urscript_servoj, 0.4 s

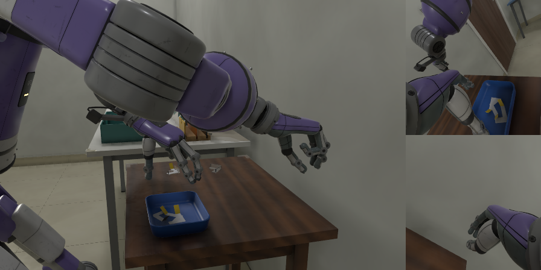R joints 83 45 -83 103 3 -60 85, 605 -155 122, 38 -1 -93, 92 -4 38, 12, tips 15 33 124, 23 60 125, 7 60 125, -10 40 66. L joints 71 21 -95 129 0 -88 63, 326 -77 92, 18 2 -98, -79 61 -13, 96, tips 15 12 123, 23 -102 126, 6 -106 126, -10 -40 66. Torso joints 426. Base. Camera 256 -712 331, 21 95 -23, 98 -22 0
servoj([1.4555, 0.7828, -1.4553, 1.8041, 0.0452, -1.0559, 1.4895]) # right
rq_move(222) # right
set_thumb([0.015, 0.033, 0.124]) # right
set_index([0.023, 0.060, 0.125]) # right
set_middle([0.007, 0.060, 0.125]) # right
set_ring([-0.010, 0.040, 0.066]) # right
servoj([1.2427, 0.3591, -1.6588, 2.2475, 0.0026, -1.5326, 1.1008]) # left
rq_move(0) # left
set_thumb([0.015, 0.012, 0.123]) # left
set_index([0.023, -0.102, 0.126]) # left
set_middle([0.006, -0.106, 0.126]) # left
set_ring([-0.010, -0.040, 0.066]) # left
set_torso([0.426])
set_base([0.000, 0.000, 0.0000])

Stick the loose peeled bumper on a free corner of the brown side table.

servoj([1.4557, 0.7816, -1.4555, 1.8038, 0.0452, -1.0570, 1.4891]) # right
rq_move(220) # right
set_index([0.024, 0.060, 0.125]) # right
set_ring([-0.010, 0.040, 0.065]) # right
servoj([1.3094, 0.4557, -1.6222, 2.3056, 0.1199, -1.4314, 1.0104]) # left
rq_move(54) # left
set_thumb([0.015, -0.005, 0.125]) # left
set_index([0.023, -0.092, 0.126]) # left
set_middle([0.006, -0.094, 0.126]) # left
set_base([0.000, 0.000, 0.0003])
